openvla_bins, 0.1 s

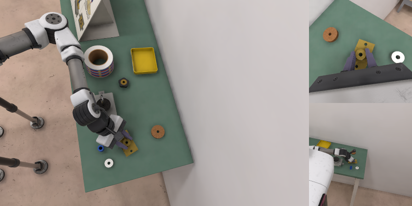R -110 154 770, 45 54 71, -40 83 -38, 30. Camera 805, 15 -35 -92

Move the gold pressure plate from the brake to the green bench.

130 124 119 128 128 129 97
